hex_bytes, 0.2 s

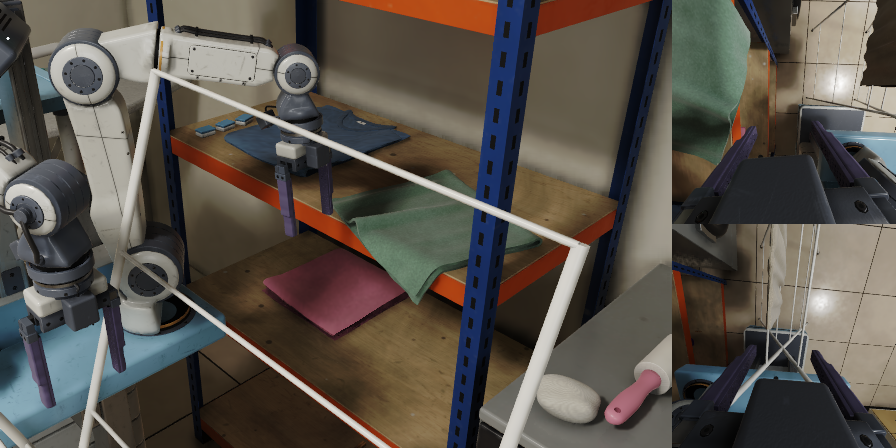R -297 588 678, 0 100 0, -72 0 -69, 80. L -37 560 1040, 8 100 -3, -62 2 -78, 80. Camera 717, 1 48 88, 100 -1 0

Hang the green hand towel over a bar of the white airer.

7FF8018588008008000007F8803856800800800000
